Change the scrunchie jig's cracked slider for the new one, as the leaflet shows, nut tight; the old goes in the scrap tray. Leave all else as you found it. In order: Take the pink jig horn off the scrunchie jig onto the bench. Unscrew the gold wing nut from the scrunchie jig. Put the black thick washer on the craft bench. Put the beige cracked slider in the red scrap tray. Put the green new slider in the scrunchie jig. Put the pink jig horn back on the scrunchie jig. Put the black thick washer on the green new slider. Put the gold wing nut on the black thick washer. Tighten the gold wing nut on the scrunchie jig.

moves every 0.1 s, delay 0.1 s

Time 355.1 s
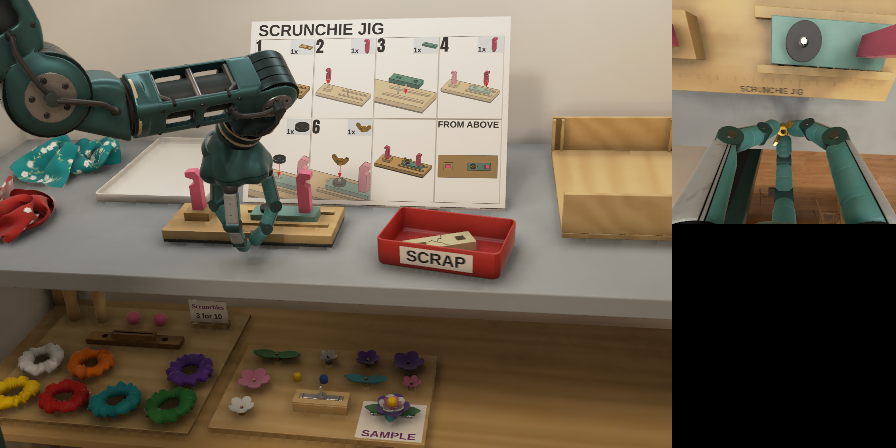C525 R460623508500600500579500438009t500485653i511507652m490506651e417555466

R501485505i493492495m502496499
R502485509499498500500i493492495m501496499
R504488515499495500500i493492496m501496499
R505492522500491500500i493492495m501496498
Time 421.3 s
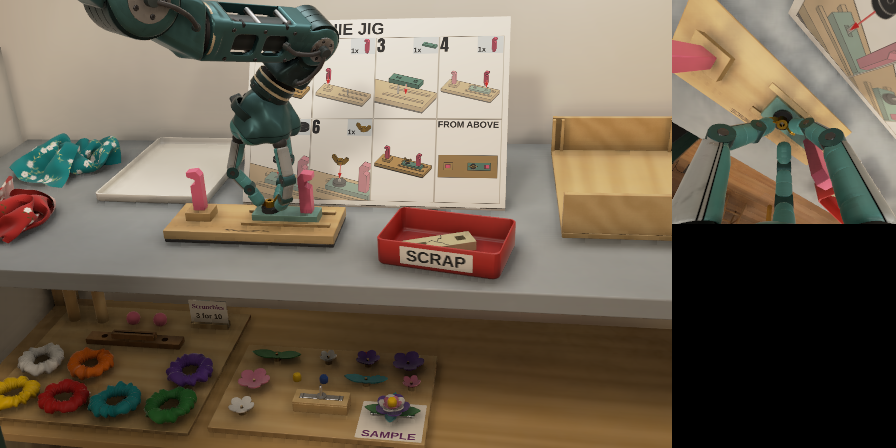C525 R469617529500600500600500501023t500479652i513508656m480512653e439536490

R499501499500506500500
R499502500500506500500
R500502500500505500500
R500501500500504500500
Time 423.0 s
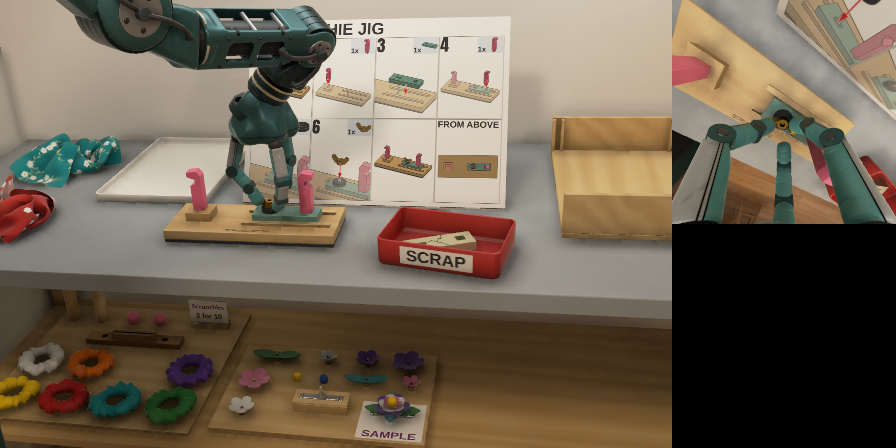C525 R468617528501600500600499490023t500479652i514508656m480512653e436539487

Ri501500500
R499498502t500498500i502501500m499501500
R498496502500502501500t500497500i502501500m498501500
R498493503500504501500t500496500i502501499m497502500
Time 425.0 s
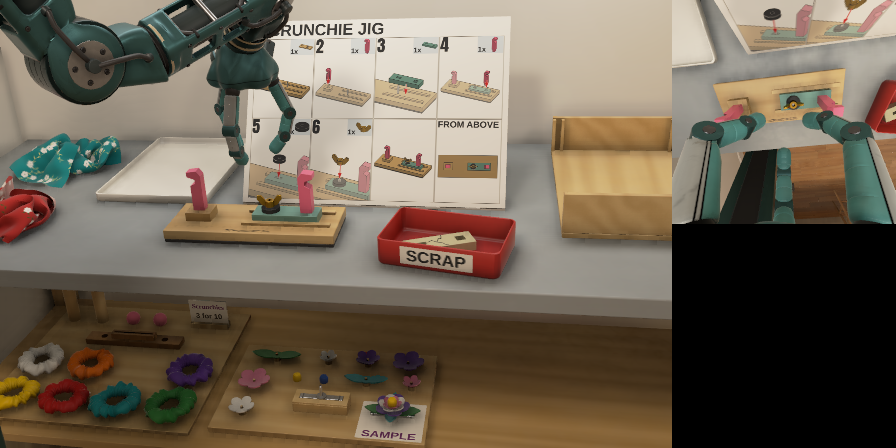C525 R462598530500600499566500425050t500466652i529517653m471517653e423550477

hold
hold
hold
R497498498500501500500t500494500i505503500m495503500
R495496496t500489500i510506500m490506500
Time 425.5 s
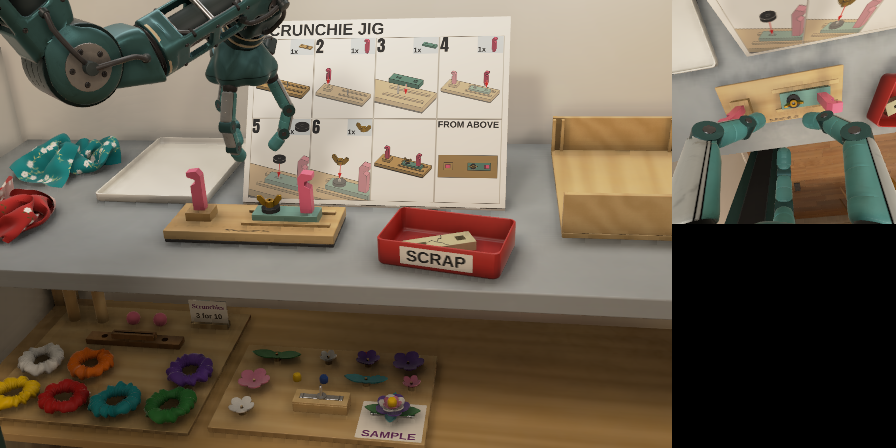C525 R462597530500600499563500422050t500466652i529517653m471517653e423551477

R492494495500502500500t500484500i514508500m485508500
R490493493500503500500t500482501i516509500m484509500
R487491491500503500500t500482501i516509500m483510500
R484489489500503500500t500482500i517510500m483510500
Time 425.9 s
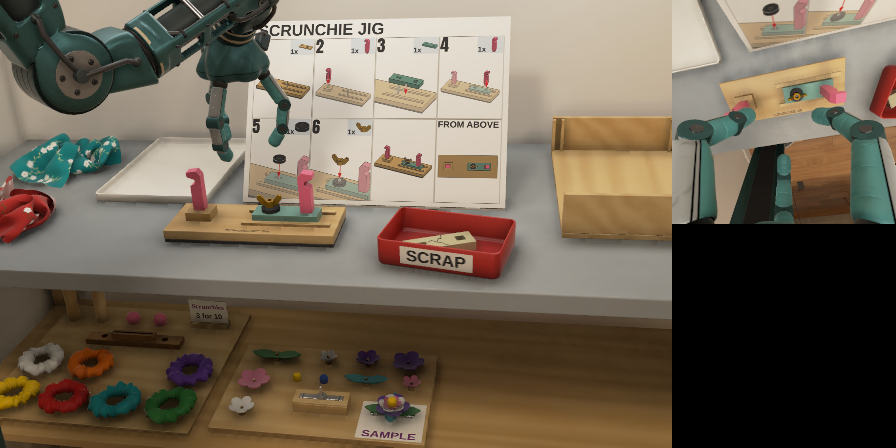C525 R459594528500600500560500420080t500451652i542524653m458524653e420552474

R483488489500504500500t500482499i517510499m483510499
R483488489500504500500t500483499i517510499m484509499
R483488490500504500500t500482500i516509500m484509500
R483488490500504501500
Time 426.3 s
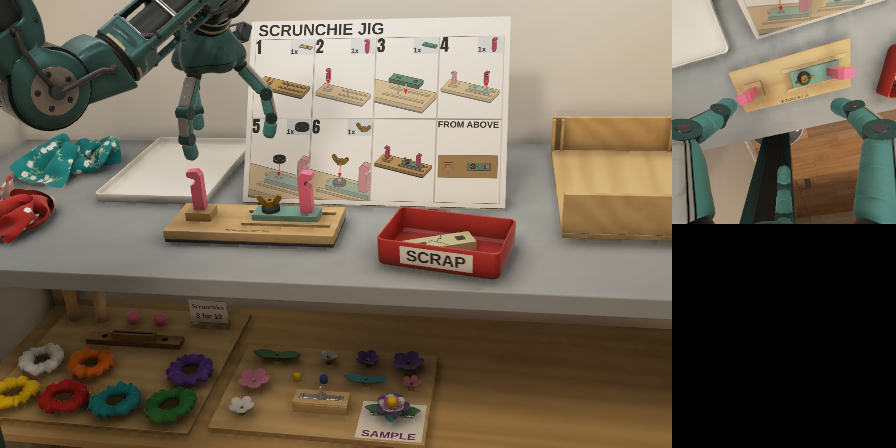C525 R452589523500600500556500417126t500428652i562536653m438536653e414555470

R483488490499504501500t500494500i506503500
R484488490499504500500t500498500
R486490491500504500500
R489492492500503500500
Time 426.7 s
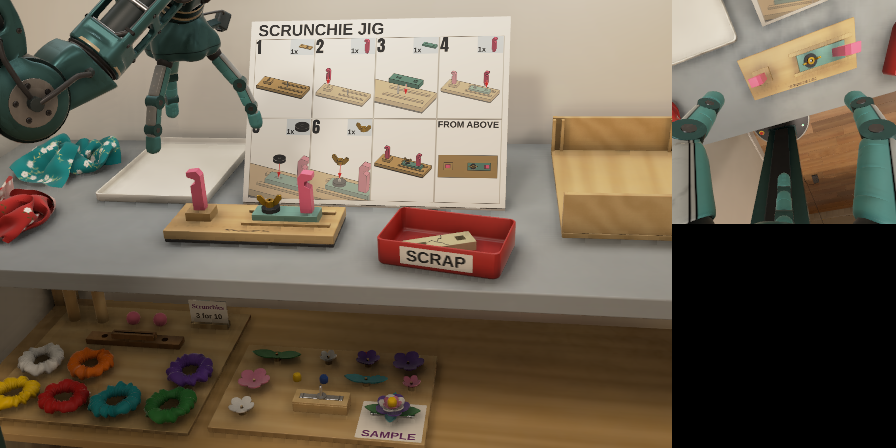C525 R444584519500600500551500414148t500417653i573542653m427542653e409557466

R492494494500502501500
R494495497500502501500
hold
hold
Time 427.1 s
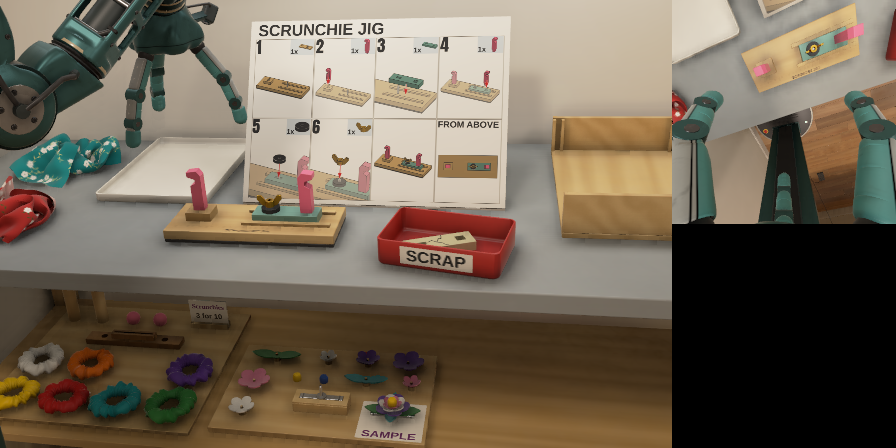C525 R440581516500600500547500412148t500416653i573542653m427542653e406558464

R500500500
hold
hold
hold
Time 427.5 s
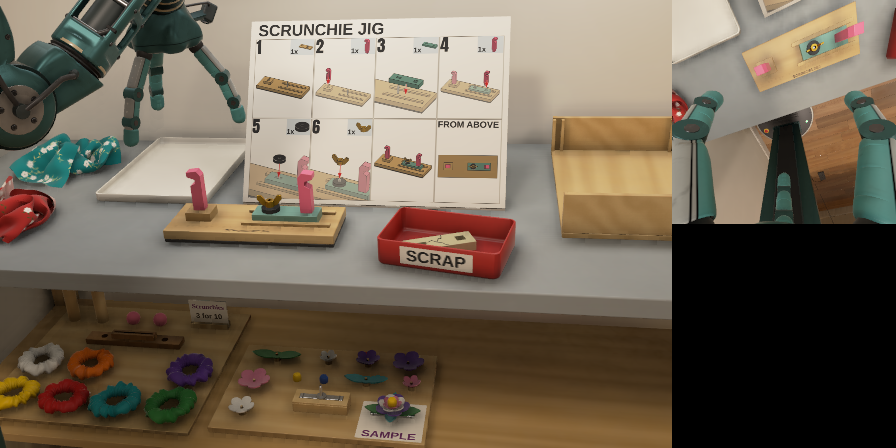C525 R440580516500600500547500412148t500416653i573542653m427542653e406558464

hold
hold
hold
hold
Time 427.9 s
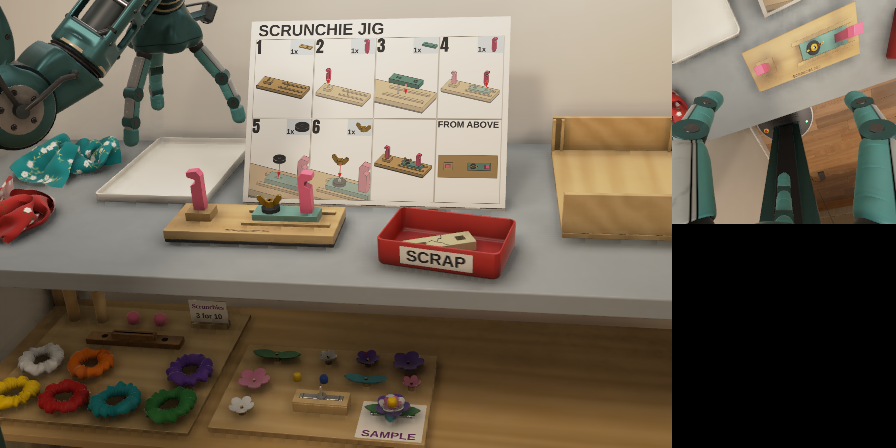C525 R440580516500600500547500412148t500416653i573542653m427542653e406558464

done
